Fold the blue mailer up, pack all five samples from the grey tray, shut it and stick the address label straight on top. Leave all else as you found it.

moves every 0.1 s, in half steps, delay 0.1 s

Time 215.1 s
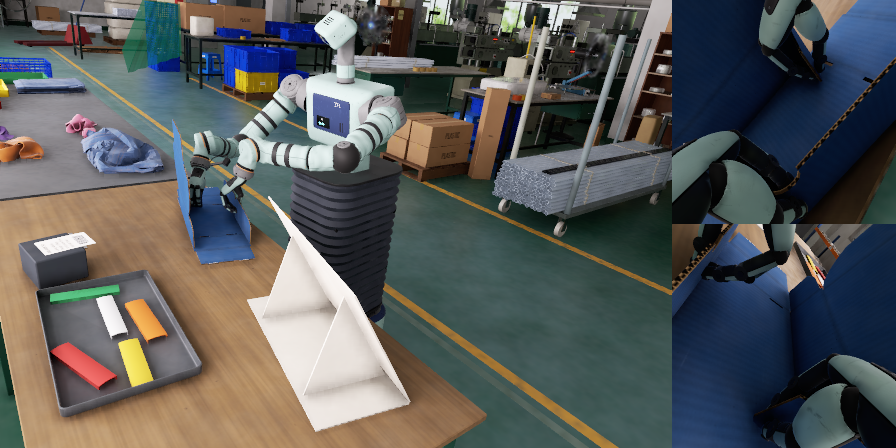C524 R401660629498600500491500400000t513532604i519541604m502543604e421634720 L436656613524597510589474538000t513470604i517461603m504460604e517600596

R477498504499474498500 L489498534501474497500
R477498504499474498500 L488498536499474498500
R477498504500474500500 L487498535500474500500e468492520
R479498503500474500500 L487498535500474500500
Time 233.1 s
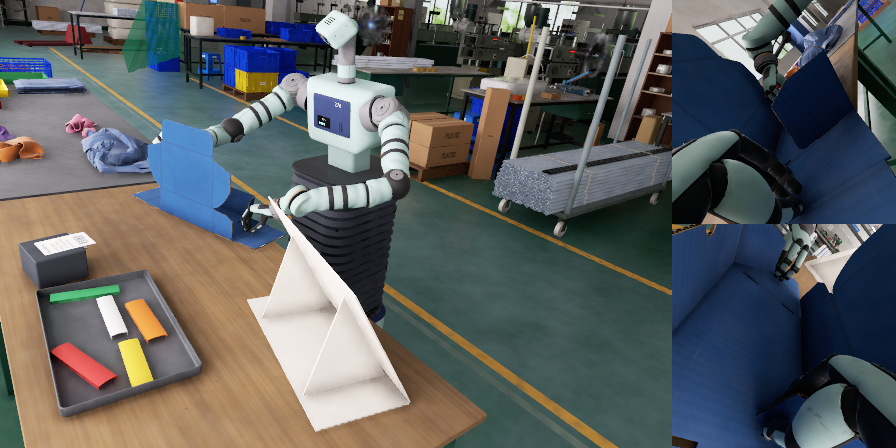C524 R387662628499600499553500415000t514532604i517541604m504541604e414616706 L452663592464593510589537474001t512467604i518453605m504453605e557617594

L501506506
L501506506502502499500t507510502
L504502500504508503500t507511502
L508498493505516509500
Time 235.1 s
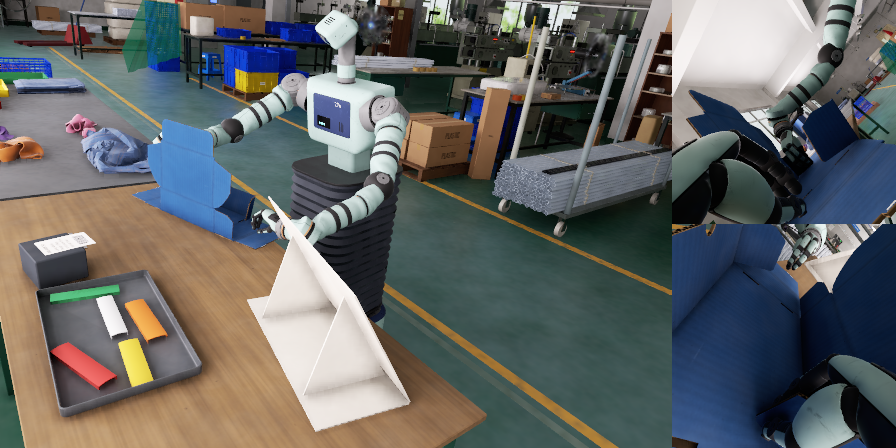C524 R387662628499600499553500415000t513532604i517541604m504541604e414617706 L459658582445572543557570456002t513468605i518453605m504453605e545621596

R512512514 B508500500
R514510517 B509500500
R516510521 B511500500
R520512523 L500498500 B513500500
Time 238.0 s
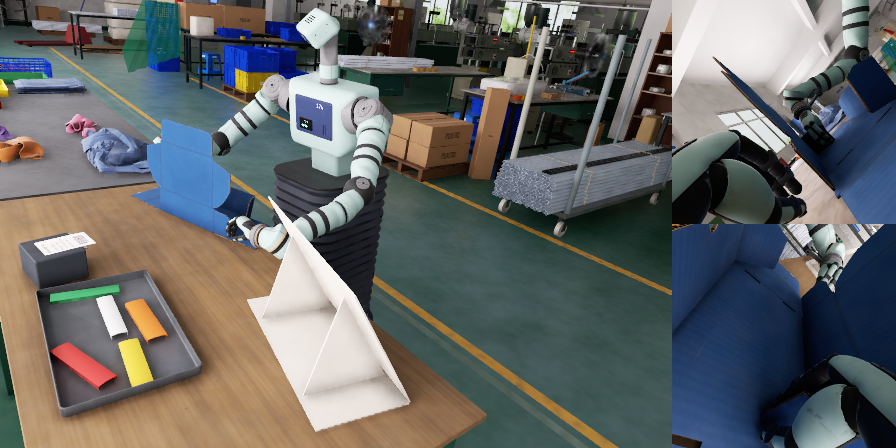C524 R387663628499600499553500415001t513530603i517544604m503544605e402632712 L444658567445572543557569456002t513468605i518453605m504453605e530620581

hold
Rt500497501i500502500
Rt500498502i500505502m500502501
Rt500501500i500501500m500502500
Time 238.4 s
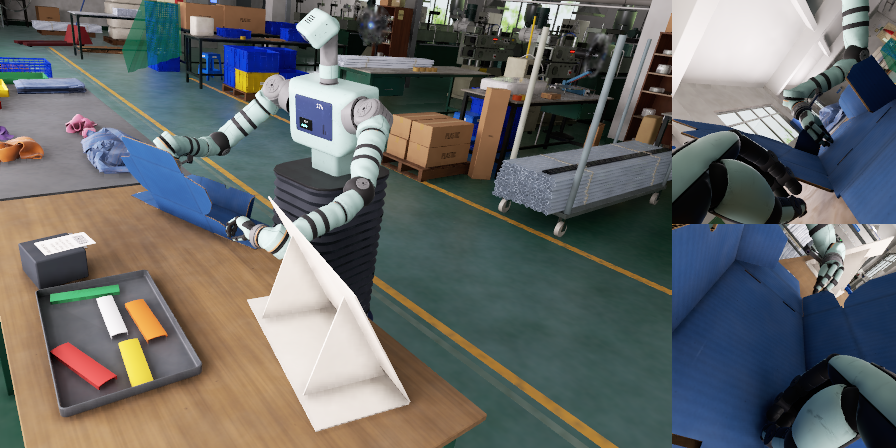C524 R387663628499600499553500415002t513530603i517544604m503545604e402632712 L444658566445572543557569456002t513468605i518453605m504453605e530620581

Rt501507498i500497499m500500499
Rt501512496i500494497m500498498
Rt501511497i500495498m500498499
Rt501511496i500496498
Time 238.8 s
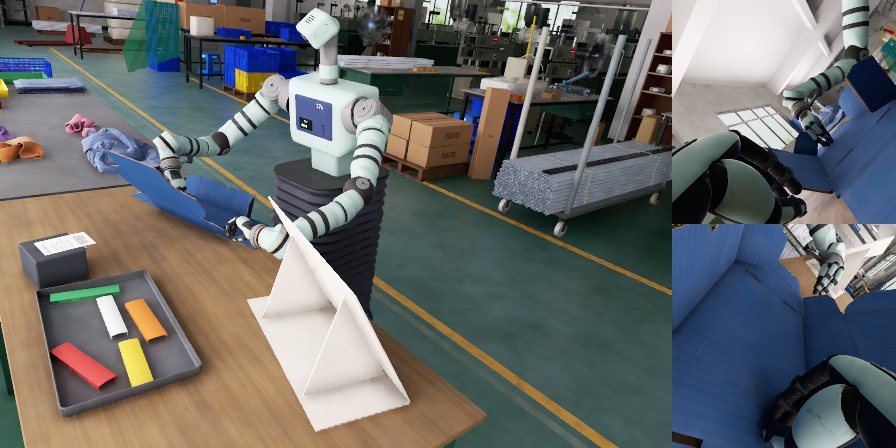C524 R387663628499600499553500415000t513532602i517543603m503545603e401632712 L444658567445572543557569456002t513468605i518453605m504453605e530620581

Rt501508497
Rt501506498i499497499 L498498497503498496500
Rt501505499i499498500 L492502491506494490500
Rt500504499i500499500m500501500 L487504485511490482500
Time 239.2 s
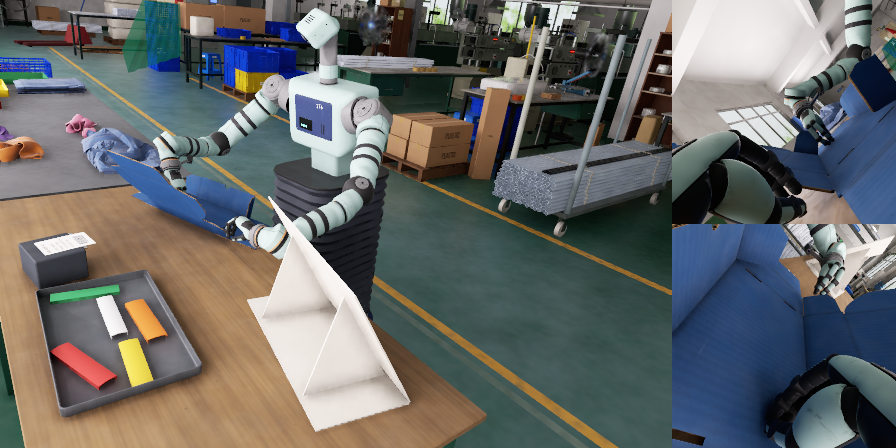C524 R387663628499600499553500415000t513535602i517542603m503544603e402632712 L443658566447573543559569457002t513468605i518453605m504453605e529620581

Rt501503499 L481506479515486478500
Rt500501500i500501500m500502501 L476508481516484475500
Rt500500501i500502501 L474506490515486478500
Rt500501500 L470504501514492483500
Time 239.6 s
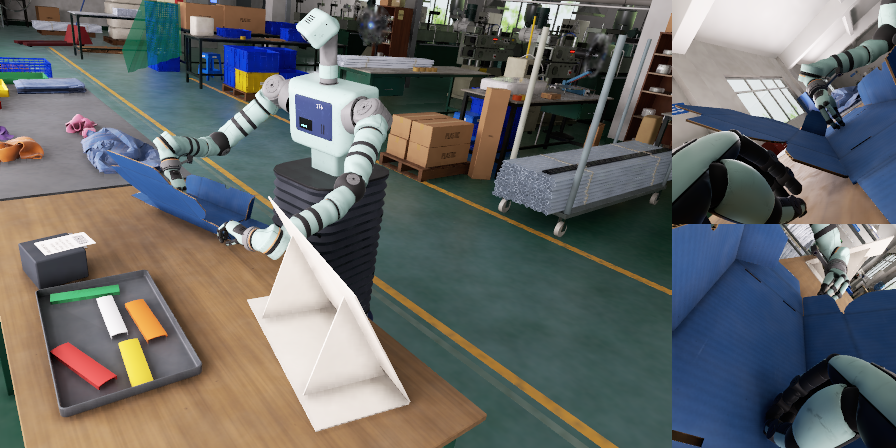C524 R387663628499600499553500415000t513534602i517543603m503546604e402632712 L439660562454576547573562472002t513468605i518453605m504453605e523618580

Ri500500501 L469504510511498487500
Ri500501500 L474502519509500491500
Rt500500501 L481500527508500493500
Rt500499501i500502501 L493500529
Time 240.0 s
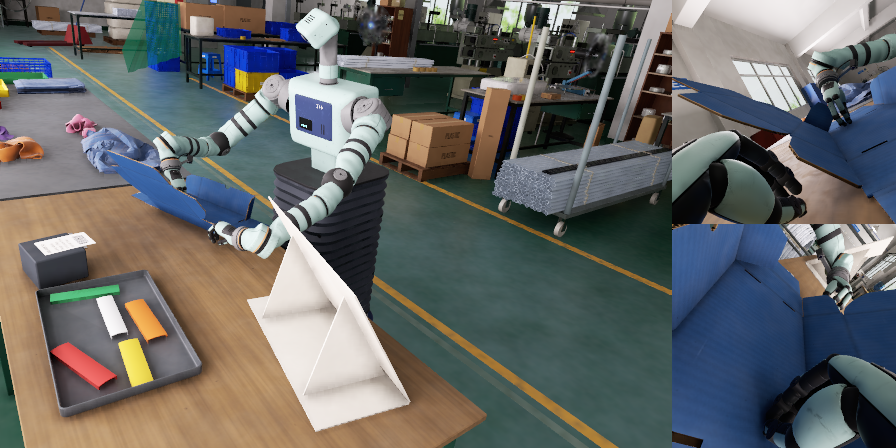C524 R387663628499600499553500415000t513534602i517543603m503546604e402632712 L433661565460575553579557478002t513468605i518453605m504453605e514616582

Rt500500501 L510498531500498500500
L521492529497496502500
Rt500499500i500502500m500501500 L526486529496496505500
Rt500498501i500503501 L525484532496496505500i499500501
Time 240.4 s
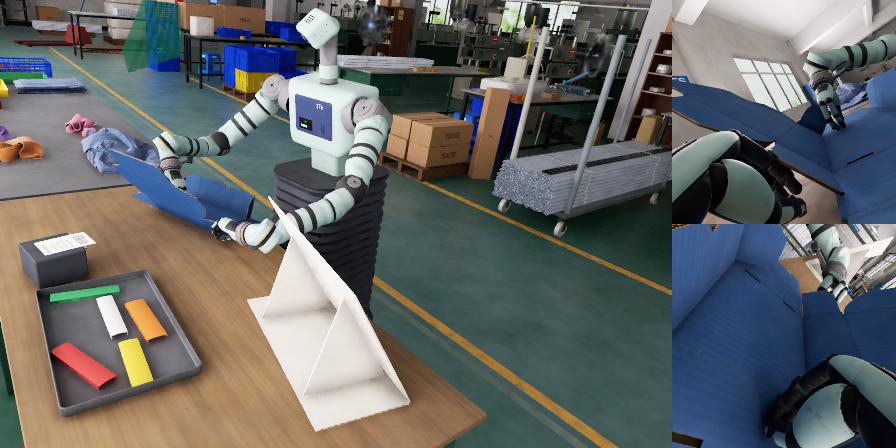C524 R387663628499600499553500415000t513534603i517543604m503546604e402632712 L435661571459576551580557479002t513468605i518453605m504453605e524620582

Rt500497501m500502501 L521484534496498505500
Rm500501501 L517484534495496507500i499501500
Rt500498500 L512484534493496508500
Rt500498501 L508484535495496507500
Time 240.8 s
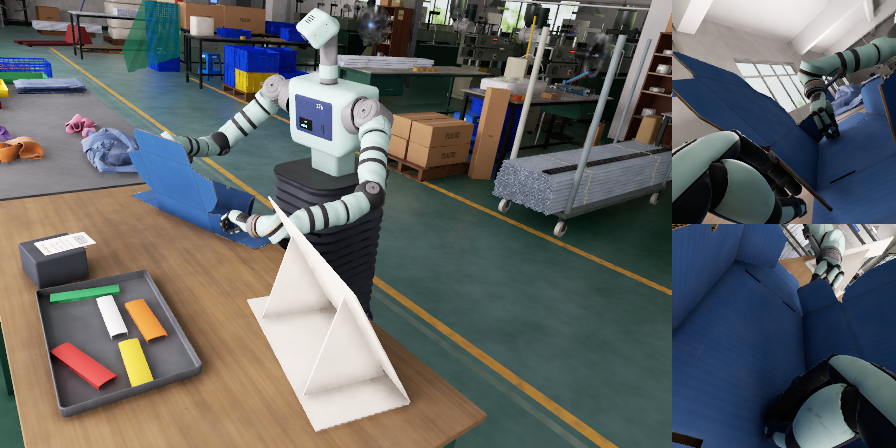C524 R387663628499600499553500415000t513534603i517544604m503547604e402632712 L439658578455576546578559480002t513468605i517453606m504453605e538623582

Rt500497501 L503486537496494509500
Rt500499501 L495486540496494509500i501500500
L488486536497494506500
L482488533497492506500i501499501
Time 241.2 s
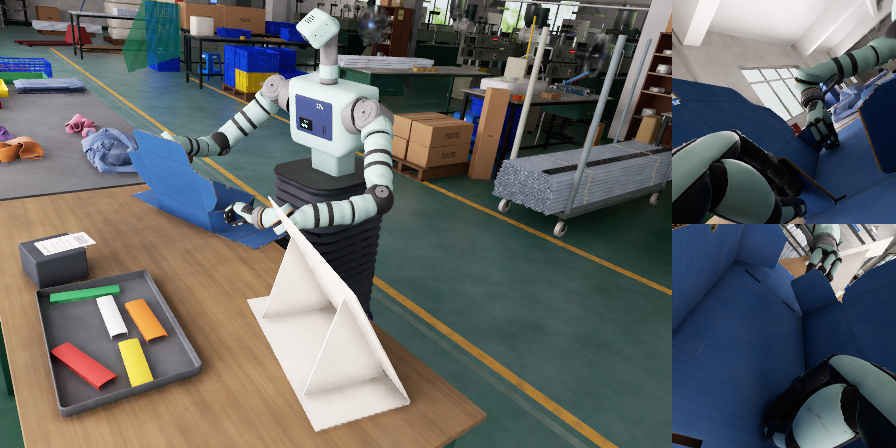C524 R387663628499600499553500415000t513534603i517544604m503547604e402632712 L439655586448575541575563481001t513468605i517455605m504453605e545626584

Rt500498501 L478492531497490506500
Rt500497501i500503501 L474494528498490505500i500498501
Rt500496501i500504501 L471494526496492505500
Rt500495501 L469498522495490503500i500499500
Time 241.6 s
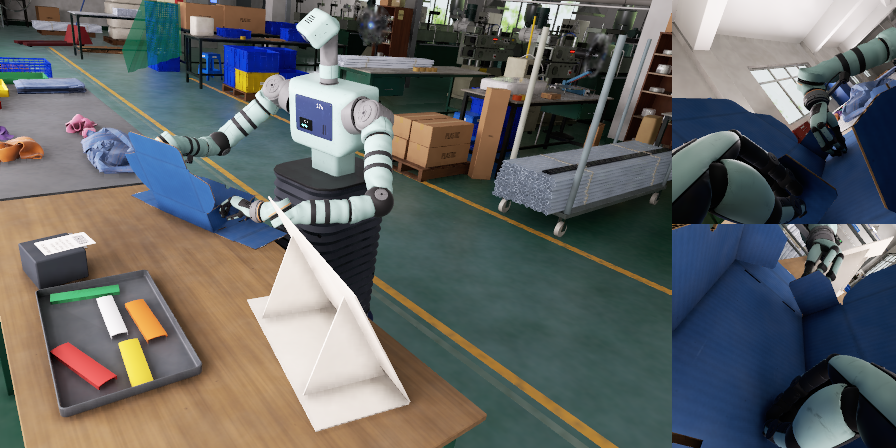C524 R387663628499600499553500415000t513534603i517544604m503547604e402632712 L433653592442573536574566485002t513468605i518454606m504454605e545628586

L468502520497488502500e483510507
Rt500497501i500503501 L472504516498488501500e483510507
Rt500501500i500501500m500501500 L478504510498490501500e486504503
Rt500504499i500498500m500499500 L486504508500494500500m499499501e490502503
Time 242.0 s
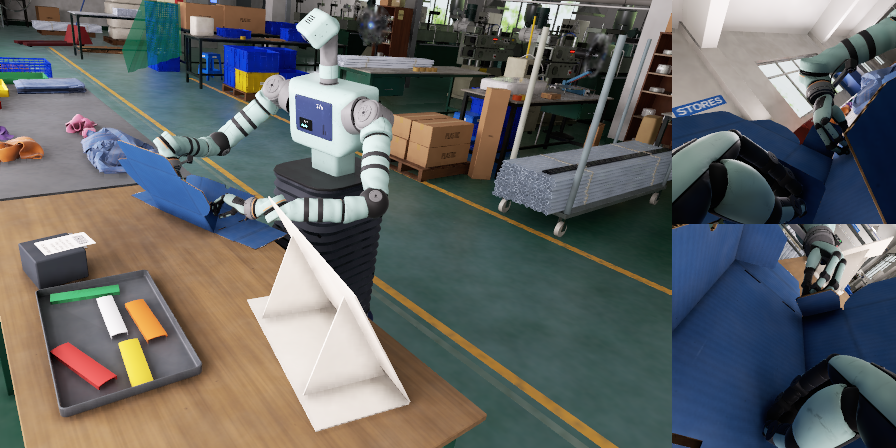C524 R387663628499600499553499415000t513533603i517544604m503546604e402632712 L427654595438573529574566489002t513468605i518453606m504454605e542630587

Rt501505499 Le494502501
Rt501505498i500497499
Rt501504499 L500498500
Rt500501500i500501500m500501500 Lm500499500
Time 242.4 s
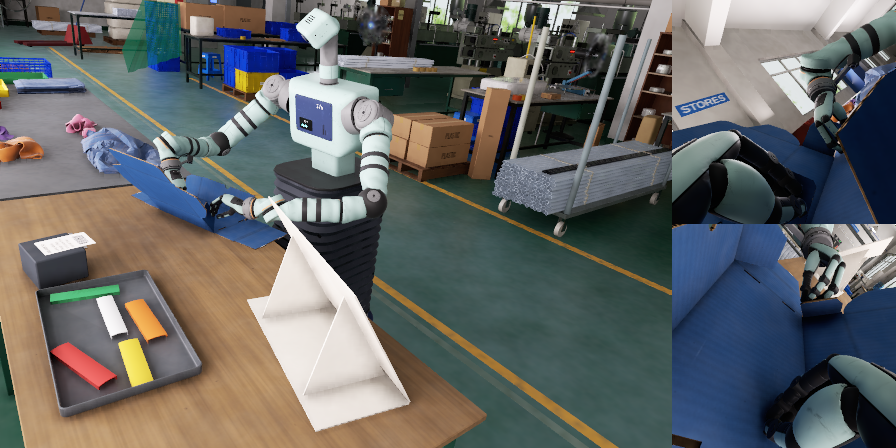C524 R387663628499600499553499415000t513535602i517543603m504546604e402632712 L426655596438573528574566491002t513468605i518453606m503454606e541630587

Rt500499501i500502501
Rt500497501i500502501m500502501 L503498501
Ri500503501 L519496496497502499500
Rt500496501 L536496491497504499500
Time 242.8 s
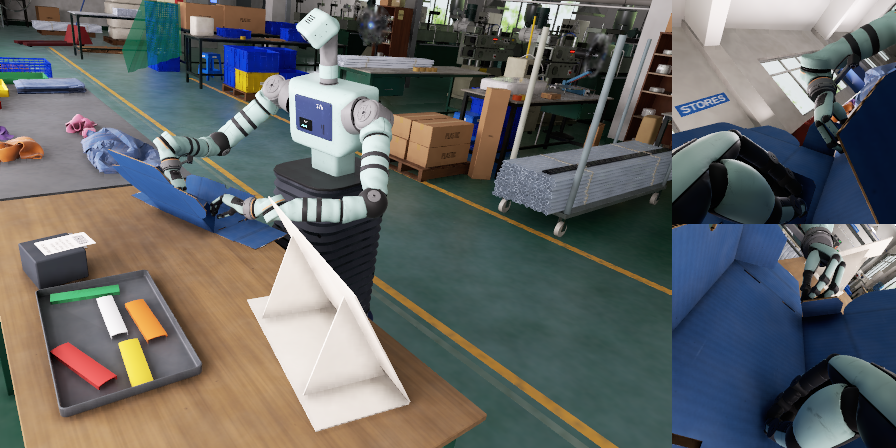C524 R387663628499600498553499415000t513535602i517544603m504546604e402632712 L427655596438574528574566490002t513468605i518453606m503453605e541630587

Rm500502501 L554494486497508502500m501499500
Rt500498501i500502501m500501501 L566492483497510502500
Rt500500501i500500501m500501500 L571494483497510502500m501500500
Rt500501500 L571496488496510505500m500501500
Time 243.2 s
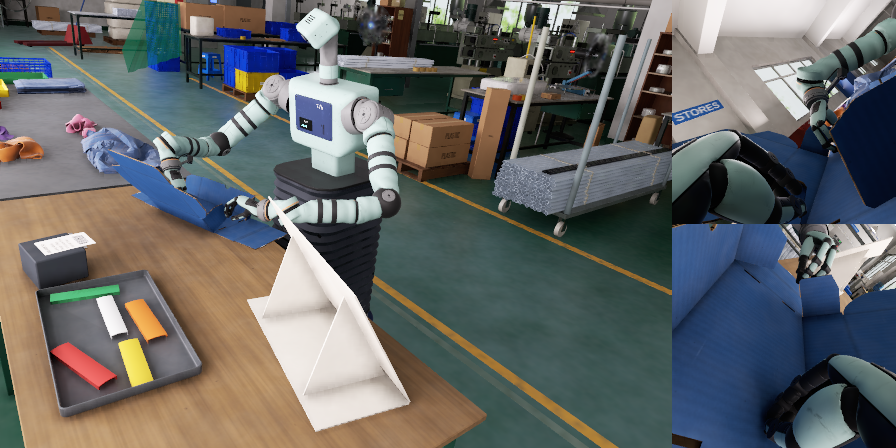C524 R387663628499600498553499415000t513535602i517544603m504546604e402632712 L439654592439574529573566484003t513468605i518453606m504452605e551629587

L574498488495510507500
Rt500499500i500501500 L576500487495510507500
Rt500497501i500503501m500501501 L574500488493510508500
Rt500496501 L574502488494510510500
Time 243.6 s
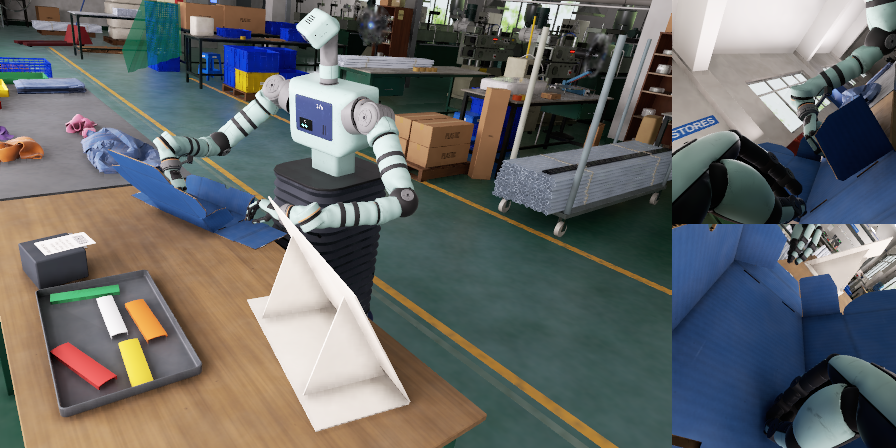C524 R387663628499600498553499415000t513535602i517543603m504547604e402632712 L456654589437572530568569476002t513468605i518453606m504453605e564628591

Rt500497501 L575508490497508511500e544506530
Rt500498501i500502501 L574514493501508511500e541506532
Rt500499501 L574520493504508511500e535504529
Rm500500501 L570522493504508511500e527504524
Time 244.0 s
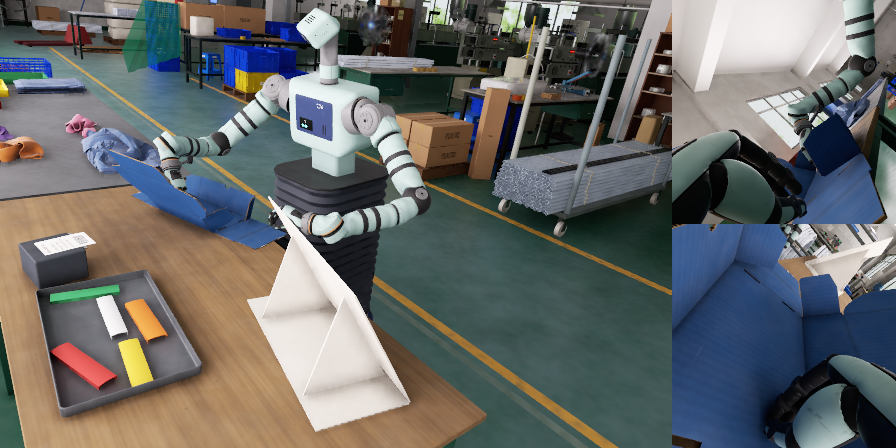C524 R387663628499600498553499415000t513535602i517543603m504547604e402632712 L473656587433567533561574471002t513468605i518453606m504453605e575629597

L542514497
Rt500497501
Rt500496501i500503501m500501500
hold
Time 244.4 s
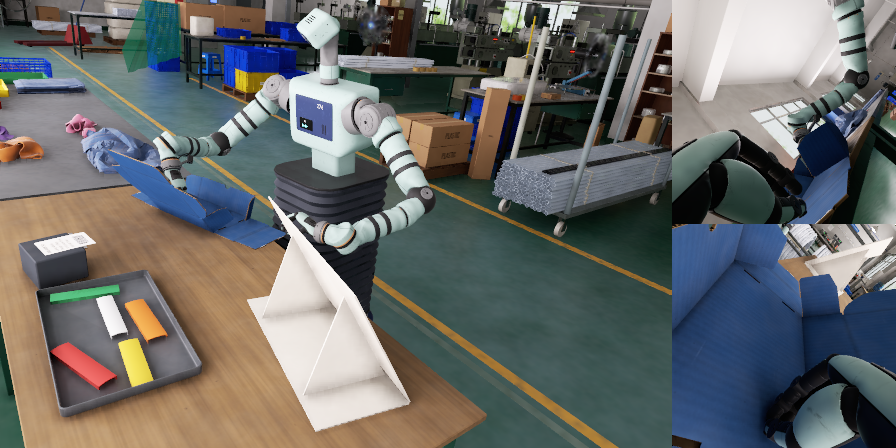C524 R387663628499600498553499415000t513535603i517544604m504547604e402632712 L480659586432564536557577471002t513468605i518453606m504453605e579629600

Rt500495501i501504501
Rm500502501
Rt500498501i500502501m500501501
Rt500501500i500500501m500499500
Rt501505498i500497499 L497498502
Ri500498499
Rt501502500i500499500 L499498503
Ri500501500
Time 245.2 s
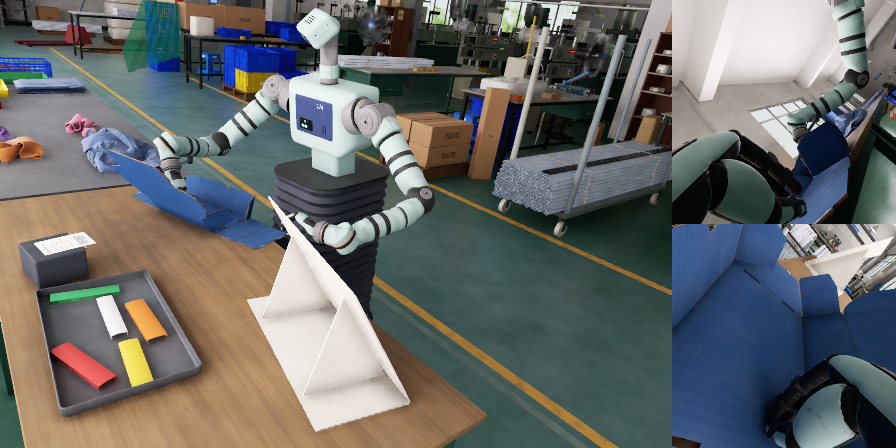C524 R387663627499600498553499415000t513535602i517543603m504546604e402632712 L480659586432564536557577471002t513468605i518453606m504453605e579629600

Rt500500501 L509510500501500502500t500505500i500495500m500495500
Rt500498501i500501501m500501501 L528534496503502505500t500511500i500490500m500489500
Rt500496501i500502501 L534556495504504507500t500516500i500485500m500485500
Rt500495501m500502501 L528566493504504507500t500518500i500482500m500484500
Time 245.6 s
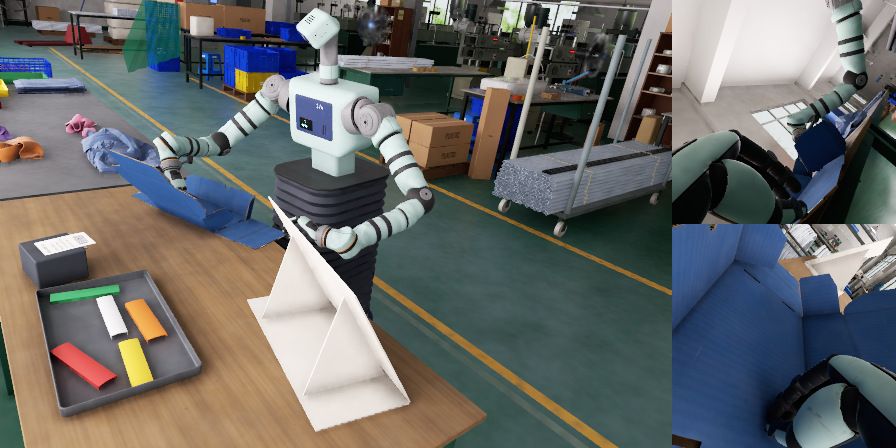C524 R387663628499600498553499415000t513536602i517544603m504546604e402632712 L483662586431562537555578471010t512471605i518450606m504449605e579630601

Rt500495501i500503501 L519570494503502505500t500519500i500481500m500482500
Rt500495502 L516572496502502503500t500519500i500481500m500481500
Rt500497501i500502501 L500562504502502503500t500520500i500482500m500480500
Rt501500500i500500501m500501500 L474546519t500518498i500484498m500482499
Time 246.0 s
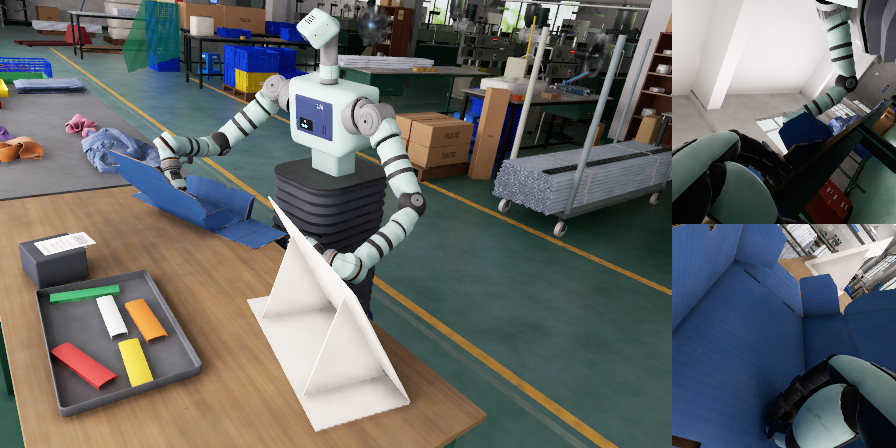C524 R387663628499600498553499415000t513535602i517544603m504546604e402632712 L488678584428557540550582473053t512493605i518427606m504428606e572635602

L461530529i500490498m500488500
L465514527
Ri500501500 L476504518m500498500
L489500509
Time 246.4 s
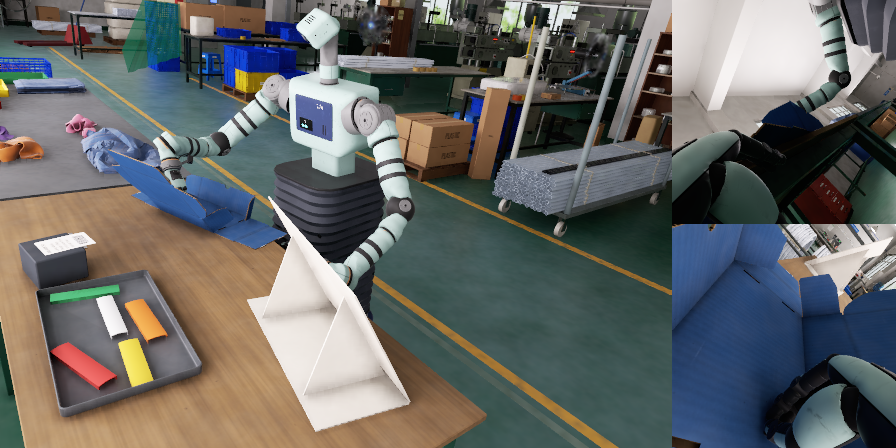C524 R387663627499600498553499415000t513534602i517543604m504547604e402632712 L482686589428556541549583473081t512510603i518414605m503410605e565640604

hold
Rt501501500
Rt501504499i500498500m500499500
Rt501505498i500497499
Rm500498499
Rt501504499i500498499m500499500
Rt501502500i500499500
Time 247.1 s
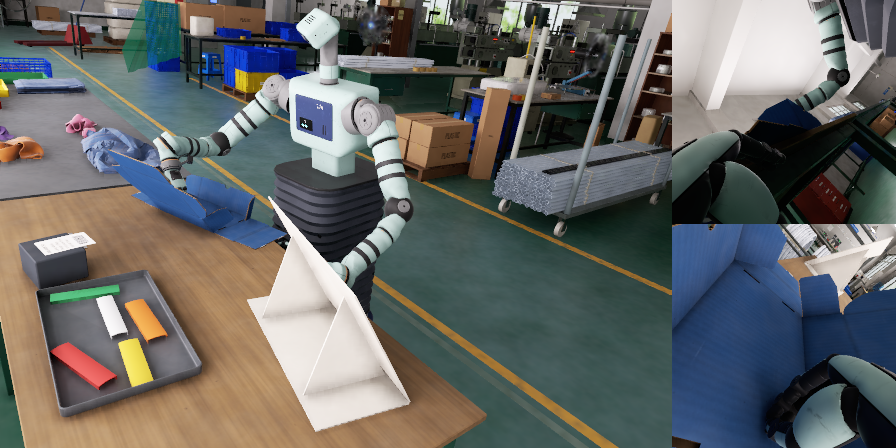C524 R387663627499600498553499415000t513536602i517543603m504545604e402632712 L480687590428556541549583473081t512511603i518413605m503410605e564640604

Rm500501501 L499496503
Rt501500500i500500501
Rt500498501i500501501
Rt500496501i500502501m500502501
Rt500496501i500503501
Rt500495501i500504501m500502501
hold
Rt500497501i500503501
Rt501501500i500501500m500501500
Rt501504499i500498500m500499500
Rt501505499
Rt501506498i500497499
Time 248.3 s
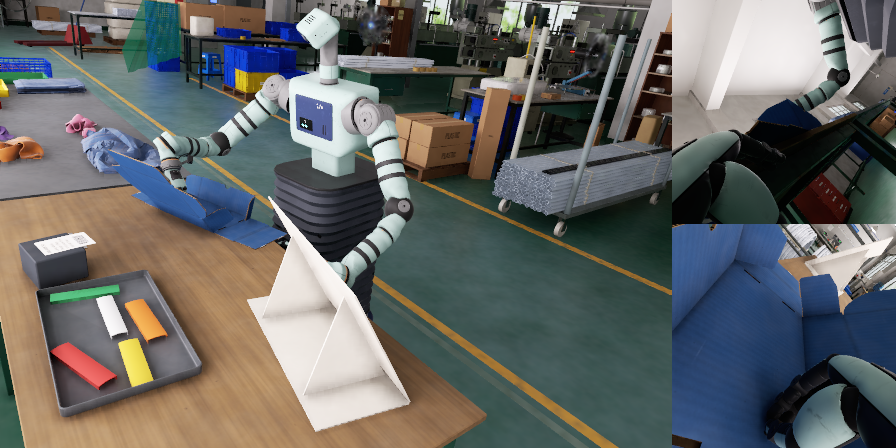C524 R387663628499600498553499415000t513535602i517544603m504546604e402632712 L480686590428556541549583473081t512511603i518413605m503410605e564640604

Rt501503499i500498499
Rt501500500i500501500m500501500
Rt501498501i500502501
Rt500497501m500502501
L497490502
L495480503
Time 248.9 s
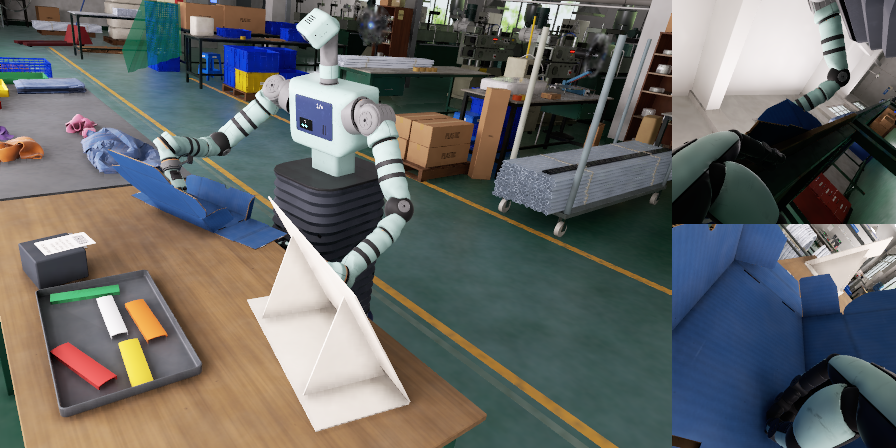C524 R387663628499600498553499415000t513535602i517544603m504546604e402632712 L480686590428556541549583473081t512511603i518413605m503410605e564640604

Rt501498501 L495466503499500498500
Rt501499501i500501501 L499456498498502497500
L500450496497502495500
L498448497497502495500
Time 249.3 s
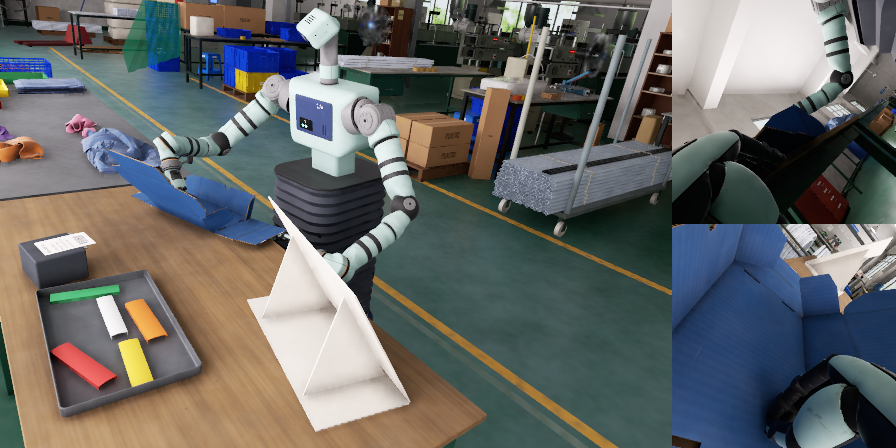C524 R387663628499600498553499415000t513535602i517544603m504546604e402632712 L480679589430558541551581472081t512511603i518413605m503410605e568638604

Rt501498501i500502501 L496448500497502495500e519484494
Rt500496501i500503501 L493448504497502495500
Rt500495501m500502501 L490448506497502495500
Ri500504501 L488448507495502496500
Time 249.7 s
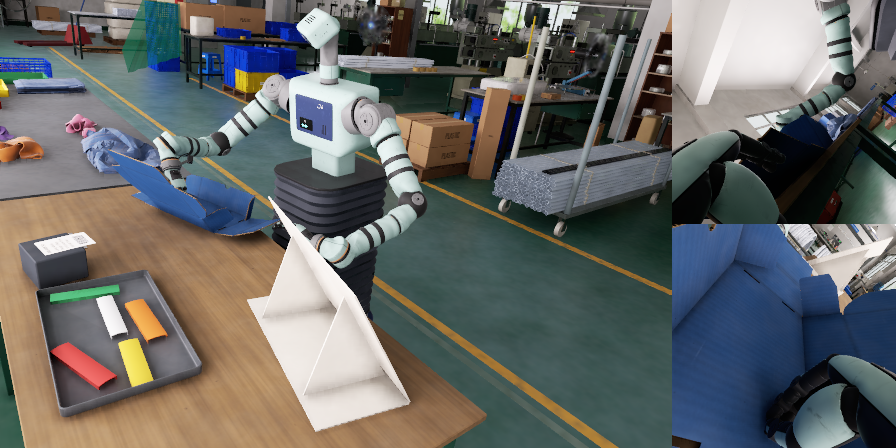C524 R387663628499600498553499415000t513535602i517543604m504546604e402632712 L479668589433563540554578469081t512511603i518413605m504411605e573634602

Rt500495502 L485450506494502494500
Rt501498501i500502501 L482450508495504491500
Rt501501500i500500501m500501500 L480450509494504490500
Rt501501500i500499500m499500500 L477454508493502488500
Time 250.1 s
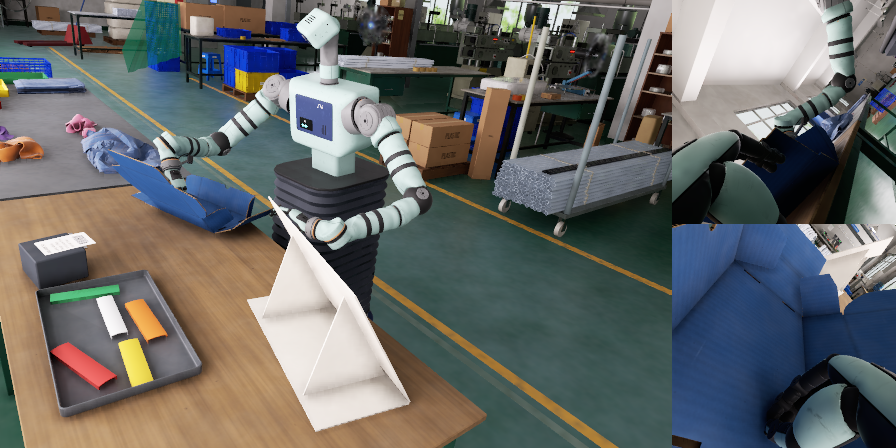C524 R387663628499600498553499415000t512535602i517544603m504546604e402632712 L476657591438568539558573464081t512511603i518413605m504411606e576628597

L478460510494502490500m500498499
Rt501500500i500501500 L484470509496502493500
Rt501498501i500502501m500501501 L490480506
Ri500502501
